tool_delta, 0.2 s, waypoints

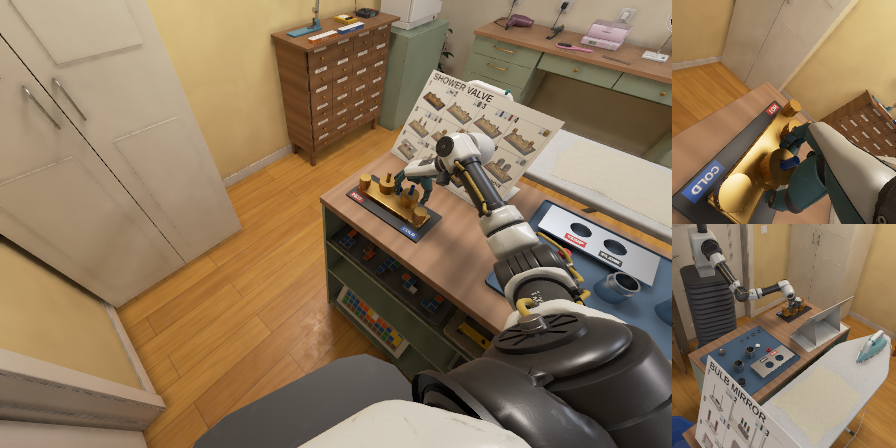R 224 574 582, 1 100 0, -80 0 61, 61, tips 15 9 125, 24 85 125, 6 85 125, -10 40 66, -21 39 59. Base. Head -25 50. Camera 643, 0 77 63, 100 0 0

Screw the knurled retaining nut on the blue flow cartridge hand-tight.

R500501499499501460493t500506500i500492500m500493500r500500499l500500500 B500500500 E500500
